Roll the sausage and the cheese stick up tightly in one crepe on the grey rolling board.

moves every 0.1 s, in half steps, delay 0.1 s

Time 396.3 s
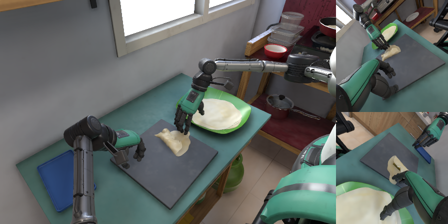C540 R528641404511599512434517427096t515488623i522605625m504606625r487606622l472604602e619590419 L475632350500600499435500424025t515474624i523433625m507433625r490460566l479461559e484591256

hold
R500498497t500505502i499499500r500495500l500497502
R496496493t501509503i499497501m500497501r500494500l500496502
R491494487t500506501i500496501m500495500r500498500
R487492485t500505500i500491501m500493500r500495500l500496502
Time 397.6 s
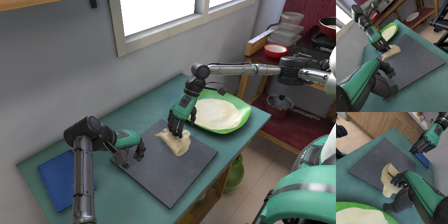C540 R519641394507599507433510426060t515510625i521585626m504584625r487585622l473585609e612592417 L475632350500600499435500424025t515474624i523433625m507433625r490460566l479461559e484591256

R500508500486500515500t500507500i500496500m500495500r500495500l500496500
R503508500485500513500t500502500i500495500m500496500r500496500l500496500
R503508503485500513500t500503500m500498500l500497500
R503508503485500513500t500503499i500496499m500498500
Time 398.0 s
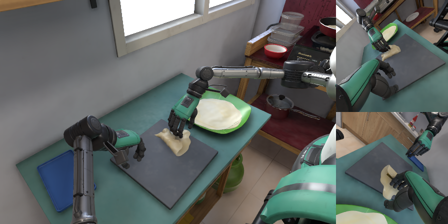C540 R519643394497600497433495426045t515516625i521577626m504576625r487577622l472578609e617595417 L475632350500600499435500424025t515474624i523433625m507433625r490460566l479461559e484591256

R503506503485500513500t500502500i500499500
R503506503487500512500
R503506500490500509500t500499500
R500502500493500507500
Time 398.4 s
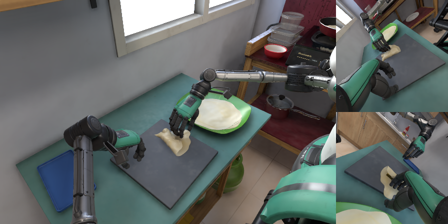C540 R519644394488599488434483427042t515519625i521576626m504575625r487576622l472578609e621599416 L475632350500600499435500424025t515474624i523433625m507433625r490460566l479461559e484591256

R500502500
hold
hold
hold
R501500499499500501500
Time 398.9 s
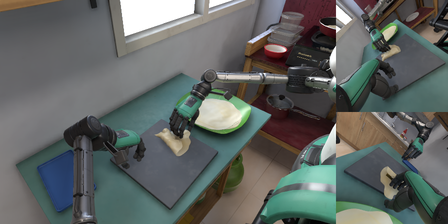C540 R519645394485598484435479427042t515518625i521576626m504575625r487576622l472578609e622600415 L475632350500600499435500424025t515474624i523433625m507433625r490460566l479461559e484591256

Rt500501500i500499500r500499500l500499500
R500500500497500503500
R500500500496500504500t500503500i500497500m500498500r500497500l500498500
R500500500496500504500t500504499i500496499l500498500
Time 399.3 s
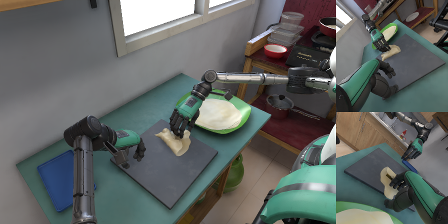C540 R519645393484597483435476428041t515519625i521575626m504575625r487576622l472577609e622601415 L475632350500600499435500424025t515474624i523433625m507433625r490460566l479461559e484591256

R500500500497500503500t500507499i500495499m500498500r500496499l500496500
R499500499497500503500t500507499i500495499m500498499r500493500l500493500
R499500496497500503500t500504500i500497500r500494500
R499498496497500503500t500498500i500501500m500499500r500499500l500498500
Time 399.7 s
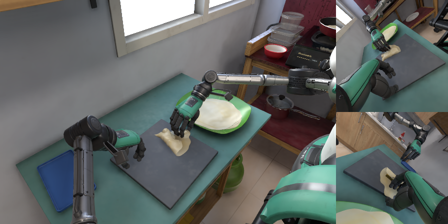C540 R518645393482596480436473428031t515525624i521569625m504572625r487570622l472573609e623602414 L475632350500600499435500424025t515474624i523433625m507433625r490460566l479461559e484591256

Rt500502500i500499500m500498500r500497500l500497500
R499500499499500501500t500498501i500502501m500499501r500503500l500503500
R500500500i500501500
hold
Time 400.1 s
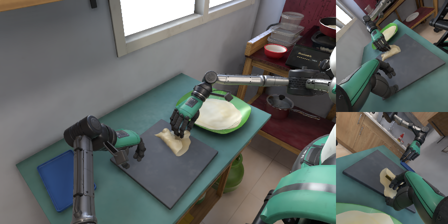C540 R518645393480596479436471429030t515525624i521570626m504570625r487569622l472571609e623602414 L475632350500600499435500424025t515474624i523433625m507433625r490460566l479461559e484591256

Rt500499500
Rt500501500i500499500m500498500r500499500l500499500
R500498500499500501500
R501498501497500503500t500503500m500497500r500497500l500497500
R503498503494500505500t500503499m500499499r500494500l500494500
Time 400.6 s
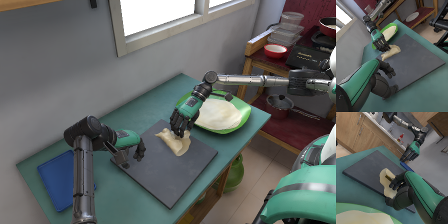C540 R518645393480596478436470429030t515525625i521569625m504569626r487570622l472572609e623602414 L475632350500600499435500424025t515474624i523433625m507433625r490460566l479461559e484591256

R504496504494500505500t500507498i500498499m500498499
R504496504499500501500t500504500i500496500m500495500r500496500
R503494503503500497500i500494501m500496501r500496500l501496500
R503494503506500495500t500501501i500492501m500496500r500496500l501496500
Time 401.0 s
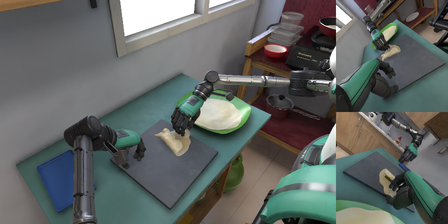C540 R519644394477594476437467430021t515530623i521567625m504566625r487564622l472566609e624603414 L475632350500600499435500424025t515474624i523433625m507433625r490460566l479461559e484591256

R501494501509500492500t500503500i500495500m500495500r500495500l500494500
R500496500510500491500t500504500i500494500m500495500
R500496497510500491500t500504500m500495500r500497500l500497500
R500496497510500491500t500504500e491482508
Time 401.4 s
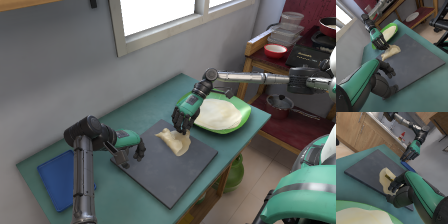C540 R519643394483597482435476428010t515533624i521558626m504559626r487558622l472560609e623601415 L475632350500600499435500424025t515474624i523433625m507433625r490460566l479461559e484591256

R499496499509500492500t500502499i500497499r500496500l500497500
R500498500507500493500t500506498i500495498m500498499r500493500l500494500
R501500499504500496500t499500500i500499500m499500500r500499500l500499500
Rt500503500i500498500m500499500r500497499l500497500
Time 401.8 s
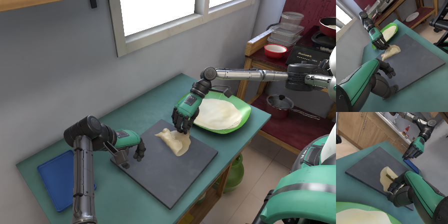C540 R519643394489599488434484427002t515538623i521554625m504556625r487552622l472555610e621598416 L475632350500600499435500424025t515474624i523433625m507433625r490460566l479461559e484591256

Rt500504499i500498499
Rt501505499i500497499m500498500r500497500l500497500
Ri500497499m500498499l501498500
hold
Rr500499500l500499500
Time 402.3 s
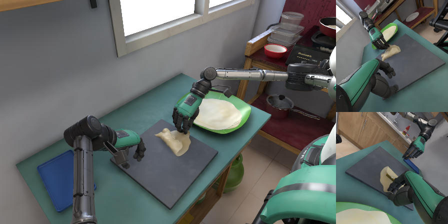C540 R519643394489599488434484427000t515540624i521554625m504555625r487550622l472552610e621598416 L475632350500600499435500424025t515474624i523433625m507433625r490460566l479461559e484591256

Rt500502499i500498499
Rt500501500i500498500
Rm500500501
hold
Rt500501500r500499500l500499500
hold
Rr500499500
Rr500499500l501499500
